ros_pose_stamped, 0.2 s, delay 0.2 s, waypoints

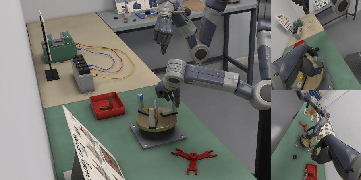R 398 -91 1123, 28 9 -96, 15 98 14, 10, tips 15 29 124, 15 63 126, 7 45 62, -10 43 56, -22 42 51. L 420 106 982, -19 -14 -97, -22 97 -9, 42, tips 14 -18 124, 23 -75 125, 6 -75 125, -10 -41 66, -22 -39 59. Base. Camera 785 1346 1673, -15 -88 -44, -97 21 -8
right_pose: {position: {x: 0.3983, y: -0.0913, z: 1.1231}, orientation: {x: 0.084, y: 0.985, z: 0.059, w: 0.137}}
right_gripper: {position: 0.0098}
right_thumb: {thumb_x: 0.0149, thumb_y: 0.0293, thumb_z: 0.1243}
right_index: {index_x: 0.0151, index_y: 0.0634, index_z: 0.1255}
right_middle: {middle_x: 0.0068, middle_y: 0.0448, middle_z: 0.0623}
right_ring: {ring_x: -0.0100, ring_y: 0.0432, ring_z: 0.0557}
right_little: {little_x: -0.0219, little_y: 0.0418, little_z: 0.0507}
left_pose: {position: {x: 0.4202, y: 0.1057, z: 0.9823}, orientation: {x: 0.108, y: -0.987, z: 0.057, w: 0.104}}
left_gripper: {position: 0.0424}
left_thumb: {thumb_x: 0.0145, thumb_y: -0.0179, thumb_z: 0.1240}
left_index: {index_x: 0.0235, index_y: -0.0752, index_z: 0.1255}
left_middle: {middle_x: 0.0059, middle_y: -0.0753, middle_z: 0.1254}
left_ring: {ring_x: -0.0103, ring_y: -0.0406, ring_z: 0.0659}
left_little: {little_x: -0.0218, little_y: -0.0393, little_z: 0.0593}
base: {forward: 0.0000, left: 0.0000, turn_left: 0.000}

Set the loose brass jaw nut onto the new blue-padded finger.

right_pose: {position: {x: 0.3982, y: -0.0911, z: 1.1232}, orientation: {x: 0.084, y: 0.985, z: 0.059, w: 0.137}}
right_gripper: {position: 0.0000}
right_thumb: {thumb_x: 0.0159, thumb_y: 0.0385, thumb_z: 0.1216}
right_index: {index_x: 0.0160, index_y: 0.0549, index_z: 0.1229}
right_middle: {middle_x: 0.0068, middle_y: 0.0448, middle_z: 0.0622}
right_ring: {ring_x: -0.0099, ring_y: 0.0426, ring_z: 0.0559}
right_little: {little_x: -0.0209, little_y: 0.0402, little_z: 0.0524}
left_pose: {position: {x: 0.4206, y: 0.1055, z: 1.0119}, orientation: {x: 0.108, y: -0.987, z: 0.057, w: 0.104}}
left_gripper: {position: 0.0461}
left_thumb: {thumb_x: 0.0154, thumb_y: -0.0164, thumb_z: 0.1240}
left_index: {index_x: 0.0235, index_y: -0.0757, index_z: 0.1254}
left_middle: {middle_x: 0.0059, middle_y: -0.0773, middle_z: 0.1254}
left_ring: {ring_x: -0.0104, ring_y: -0.0406, ring_z: 0.0659}
left_little: {little_x: -0.0216, little_y: -0.0389, little_z: 0.0594}
base: {forward: -0.0002, left: 0.0000, turn_left: 0.001}
